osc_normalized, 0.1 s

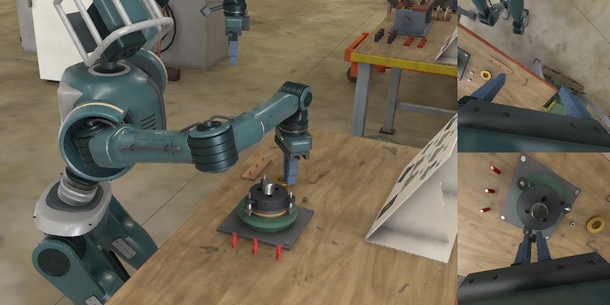R 479 -132 133, 0 0 -100, -30 95 0, 12. L 325 328 295, 0 0 -100, 0 100 0, 110. Base. Camera 371 -1418 822, -3 90 -44, 100 4 2

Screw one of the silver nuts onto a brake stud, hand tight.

[0.010, -0.027, -0.011, 0.002, -0.006, 0.197, 0.99, 0.000, 0.000, 0.000, 0.000, 0.000, 0.000, -1.00, 0.000, 0.000, 0.000]
